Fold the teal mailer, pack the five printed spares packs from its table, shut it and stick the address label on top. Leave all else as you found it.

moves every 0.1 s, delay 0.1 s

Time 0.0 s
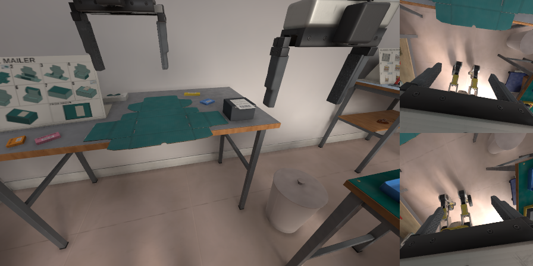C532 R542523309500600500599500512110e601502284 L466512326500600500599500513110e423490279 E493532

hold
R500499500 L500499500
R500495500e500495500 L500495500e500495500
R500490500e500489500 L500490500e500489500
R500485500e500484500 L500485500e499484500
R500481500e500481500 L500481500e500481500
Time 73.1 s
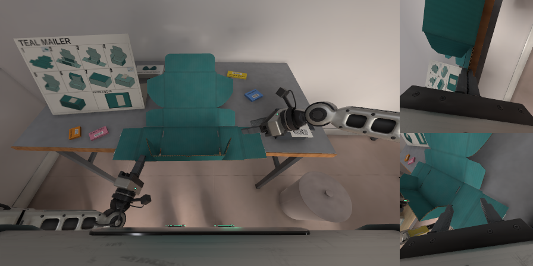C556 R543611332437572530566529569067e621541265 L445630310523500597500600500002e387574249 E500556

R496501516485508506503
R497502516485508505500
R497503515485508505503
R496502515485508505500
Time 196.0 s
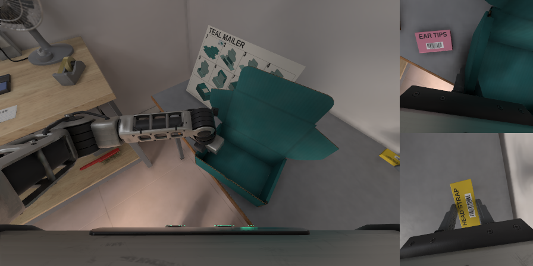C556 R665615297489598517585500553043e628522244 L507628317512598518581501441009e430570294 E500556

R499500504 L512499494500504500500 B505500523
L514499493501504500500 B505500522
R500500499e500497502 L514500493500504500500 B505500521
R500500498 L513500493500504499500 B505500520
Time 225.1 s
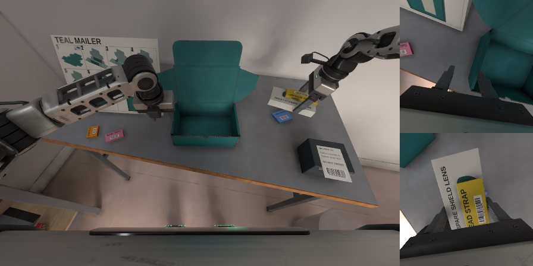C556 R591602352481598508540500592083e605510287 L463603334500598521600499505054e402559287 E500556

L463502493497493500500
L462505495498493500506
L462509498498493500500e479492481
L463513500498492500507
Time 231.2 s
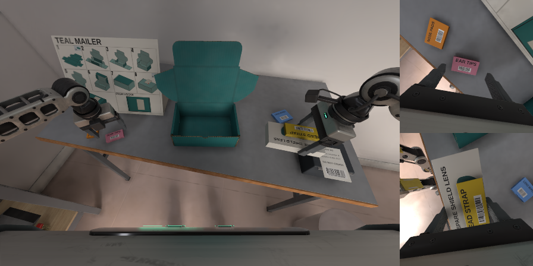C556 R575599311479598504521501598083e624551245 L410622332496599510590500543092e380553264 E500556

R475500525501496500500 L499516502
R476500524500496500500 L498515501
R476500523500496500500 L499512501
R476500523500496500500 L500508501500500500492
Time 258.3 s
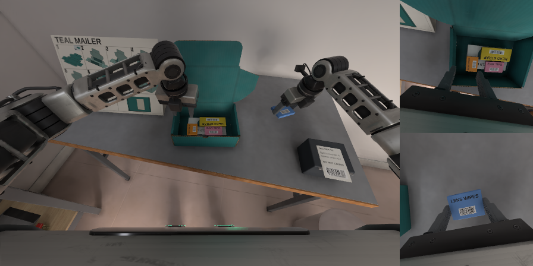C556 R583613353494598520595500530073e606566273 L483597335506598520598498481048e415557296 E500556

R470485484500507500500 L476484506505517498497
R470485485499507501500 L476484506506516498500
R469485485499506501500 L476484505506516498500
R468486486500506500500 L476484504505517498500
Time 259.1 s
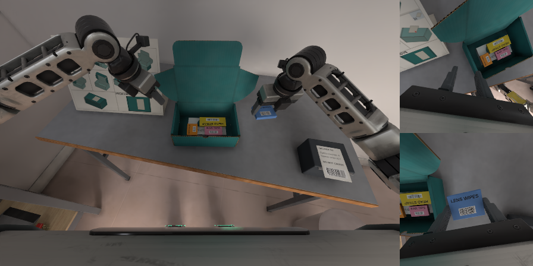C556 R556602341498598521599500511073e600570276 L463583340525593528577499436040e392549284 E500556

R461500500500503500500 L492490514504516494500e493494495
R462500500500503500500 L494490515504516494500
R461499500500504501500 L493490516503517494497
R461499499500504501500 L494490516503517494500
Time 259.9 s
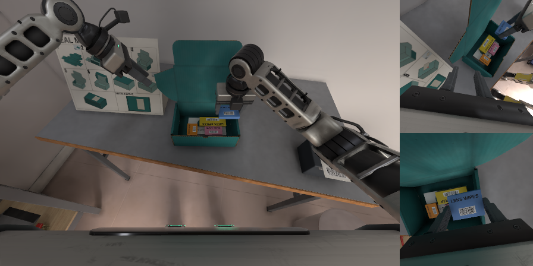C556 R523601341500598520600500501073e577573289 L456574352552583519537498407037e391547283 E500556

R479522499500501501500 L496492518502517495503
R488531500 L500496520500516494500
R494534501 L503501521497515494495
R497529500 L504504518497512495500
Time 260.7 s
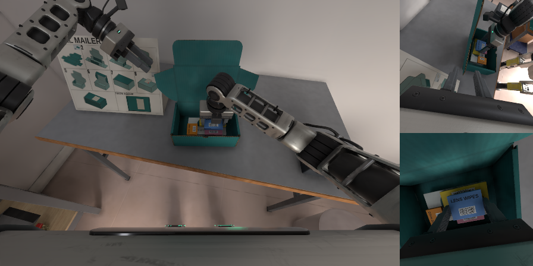C556 R512618340500598520600501499073e570578287 L456572365567574494499492400035e409543298 E500556

hold
R500501500
R500502500
hold
R500501500500500499514
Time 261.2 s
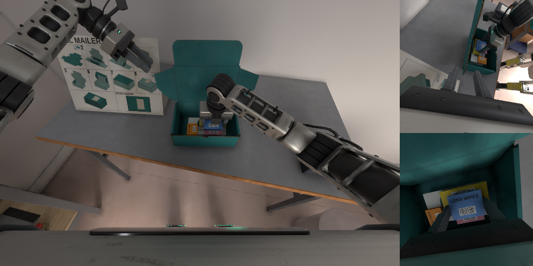C556 R512619340500598521600501499073e570578287 L456572365567574494499493400035e409543298 E500556

R500501500500500500510
hold
hold
hold
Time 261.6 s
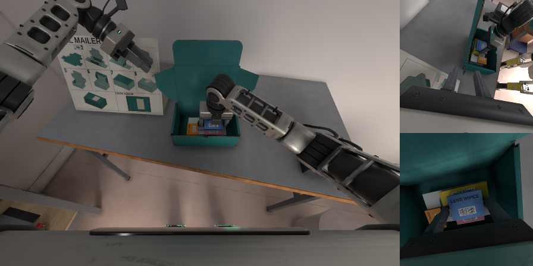C556 R512619340500598521600500499083e570578287 L456572366567574494499493400035e409543298 E500556

hold
R500498500
R501492499
R502484499
R502474497e503490507
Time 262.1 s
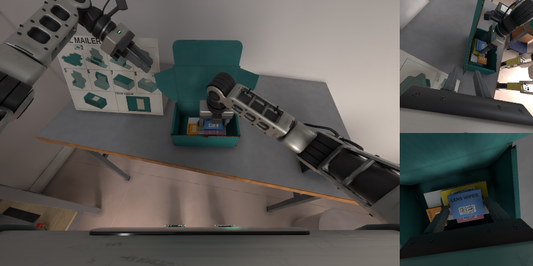C556 R513617340500598521600501499083e570578287 L456572366567574494499493400035e409543298 E500556

R502465496500500500503
R504464495500499500500
R508468496500496500492e510486509
R517475499502491500500
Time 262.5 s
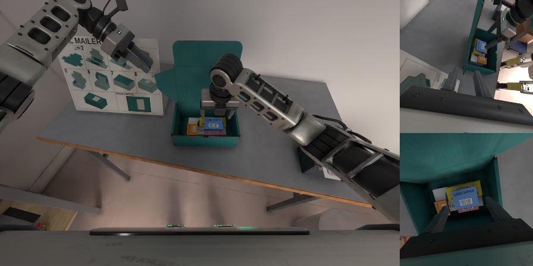C556 R514603338499598521600501500086e572574290 L456573366567574494499493400035e409543298 E500556

R524481501503487501492
R527484501503484501500
R528485502504483501494
R528485502504483502500
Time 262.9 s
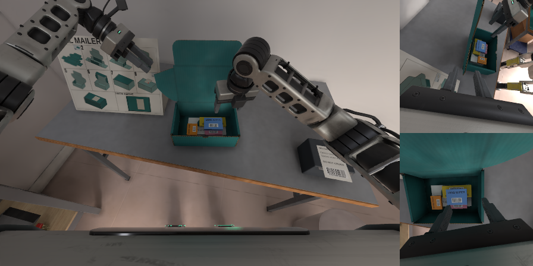C556 R524595339494597525598501520064e582569290 L456572366567574494499493400035e409543298 E500556

R529485501504483502494
R529485501504483501500
R528485501504483501494
R528485501504483501500
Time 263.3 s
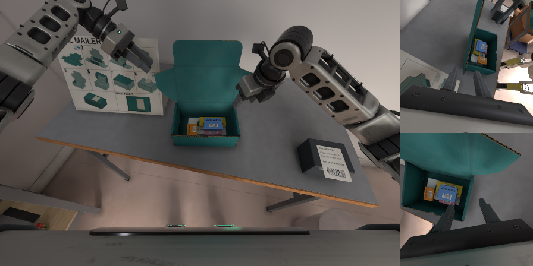C556 R536588339485595528590501544052e596564284 L456572366567574494499493400035e409543298 E500556

R527485502504483502497
R521487505504483503500
R515488509504484504497
R510490512504484505500
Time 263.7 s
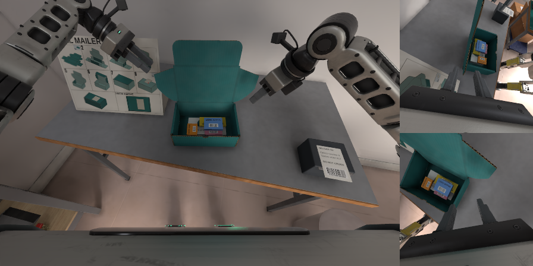C556 R546582341474592529576501566046e606560278 L456572366567574494499493400035e409543298 E500556

R508490514503484505497
R507491514503484505500
R506491514504484506497
R506490514504483506500
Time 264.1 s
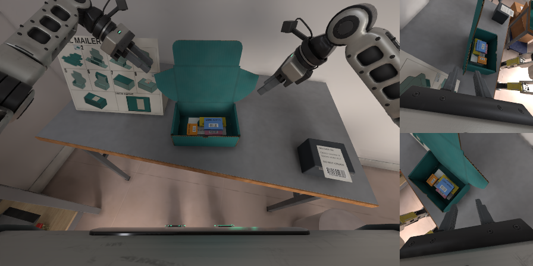C556 R550578347460588525558503582040e608558277 L456572366567574494499493400035e409543298 E500556

R506490514504483506500
R506490515504484506500
R507490515503484506495
R506491515503484505500
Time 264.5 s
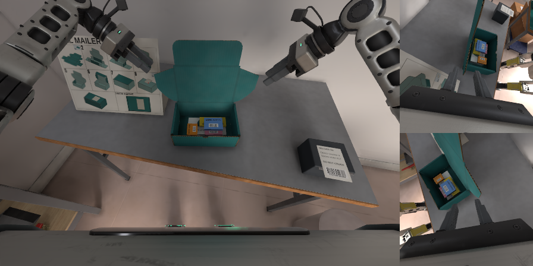C556 R552573353447583518536502593035e606556280 L456572366567574494499493400035e409543298 E500556

R505493515503484505500
R501498518500484506500
R497502521497485506500
R495504519496488505500
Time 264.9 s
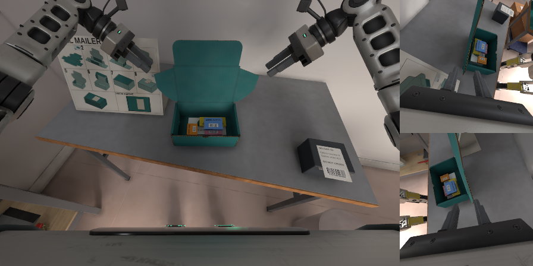C556 R554571360436577505512504599035e600553288 L456572366567574494499493400035e409543298 E500556

R496503513497492504500
R498501506499496502500
R500500502500499500500
hold
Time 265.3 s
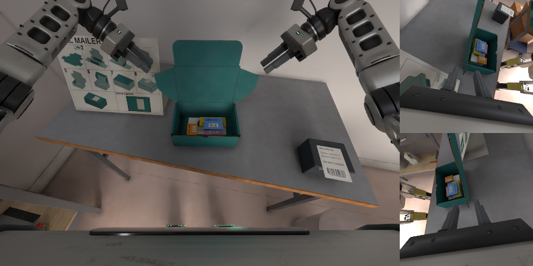C556 R552572365433574495501507600035e590548297 L456572366567574494499493400035e409543298 E500556

hold
R498504499500500500503 L503503500500500500503
R495507499500500500494 L506507500500500500494
R491510499 L510511499
R487513499500500500495 L513514499500501500495
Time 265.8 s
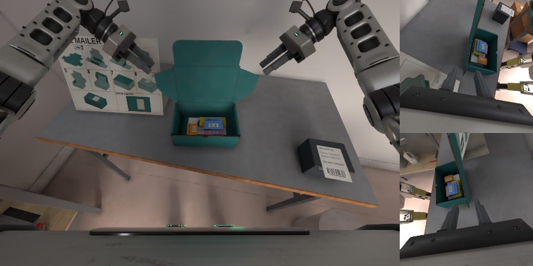C556 R552574364433574495501507600029e590549297 L457574366567574494499493400029e409544298 E500556

R486515499 L514515499
R487514500 L513514499
R489512500 L511512499
R492509500 L508509499
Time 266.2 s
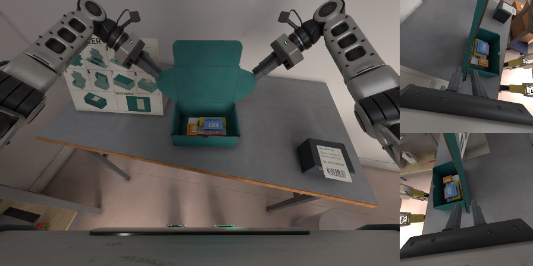C556 R546579364433574495501508600024e588552296 L463580365567574493498493400024e411547298 E500556

R496505500
R499502499500500499503 L501501500501500500503
hold
R500500500500500500492 L500500500500500500492
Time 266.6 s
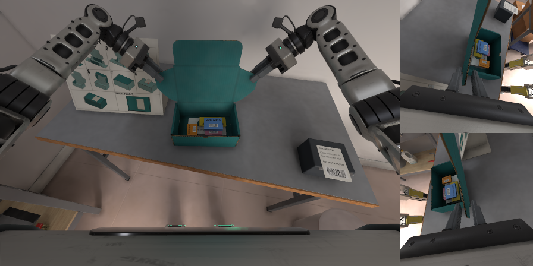C556 R544582364433574495501507600025e588554296 L465582365567574494498493400027e412549298 E500556

hold
R500499500500500500492 L500500500500500500492
R500499500500500500493
R500500500500500500496
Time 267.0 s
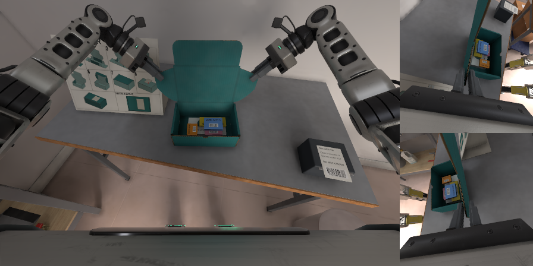C556 R544582364433574495501507600013e588554296 L465582365567574494498493400011e412549298 E500556

hold
R500500500500500500497 L500500500500500500496
hold
R500500500500500500497 L500500500500500500497
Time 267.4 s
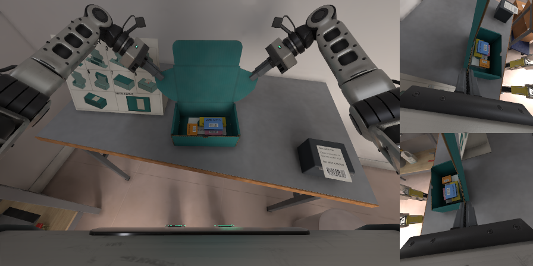C556 R544582364433575495501508600003e588554296 L465582365567574494498493400004e412549298 E500556

hold
hold
hold
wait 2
R499500499500503500500 L499500500500497500500
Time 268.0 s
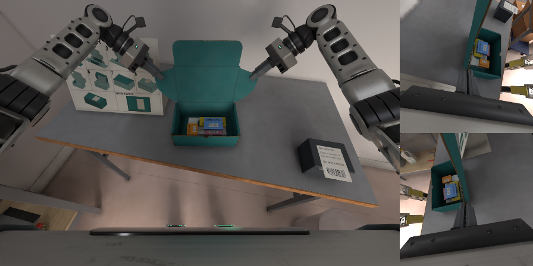C556 R544582364434575495501508600002e588554296 L465582365567574494498493400002e412549298 E500556

R499500498501506500500 L499500498500493501500
R499500496501510500500 L499500496501489501500
R499501495500514499500e519510483 L500500494501486501500e478505485
R498501493500517499500 L501500493500484501500
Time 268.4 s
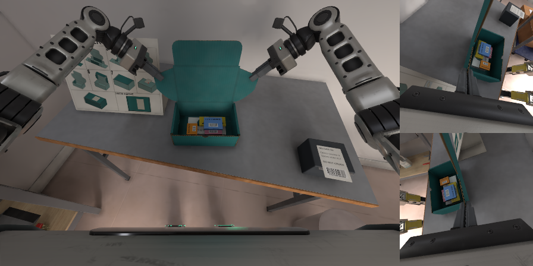C556 R544582363434575503512506599002e591557293 L465582364567575502510494401002e408551295 E500556

R498500493500517499500 L501500493500483501500
R497500493500517499500 L502500493500483501500
R497500493500517499500 L502500494500483501500
R497500493500518499500 L503499493500483501500
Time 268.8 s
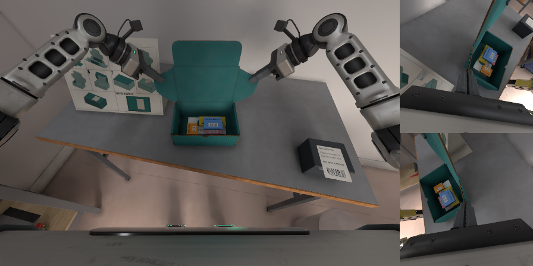C556 R543581360438576520537505593002e599560285 L465582361563575519535495406002e399553288 E500556

R496500493499517499500 L504499493500483501500
R496500494499517499500 L504499493499483501500
R496501493500517499500 L505500494500483501500
R495501493500517499500 L505500494500482501500
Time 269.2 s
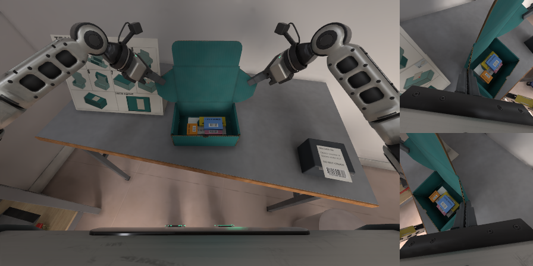C556 R541581357447577536560504580002e603563278 L467581358555576534558496418002e394553283 E500556

R495500494500517499500 L506500495500483501500
R495500495499517499500 L506500495499483501500
R494500495500517499500 L506500495500483501500
R493501496500517499500 L506500495500483501500e505500505
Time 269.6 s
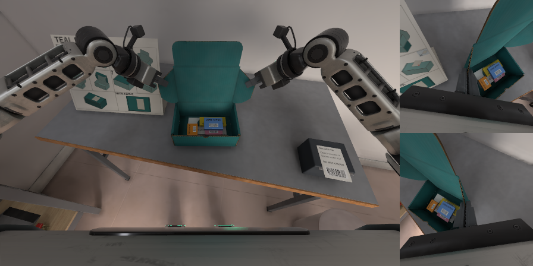C556 R540581354459577548579503562002e605564275 L469581355543577548577497436002e393553282 E500556

R493501496500516499500 L506500496500483501500
R493501497500516499500 L507500497500483501500
R493501497500517499500 L507500498500483501500
R493501497500517499500 L507500498500483501500
